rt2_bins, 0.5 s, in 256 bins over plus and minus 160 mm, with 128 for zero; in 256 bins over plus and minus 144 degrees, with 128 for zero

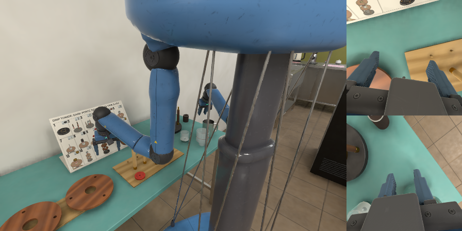R 566 -256 146, 38 -2 -93, -6 -100 0, 37. L 362 419 121, 22 0 -98, 1 -100 0, 94. Base. Camera -473 399 662, 84 -35 -41, -37 -93 1

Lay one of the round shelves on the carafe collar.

0 128 128 128 128 128 128 155 71 203 114 128 130 131 0 128 128 128
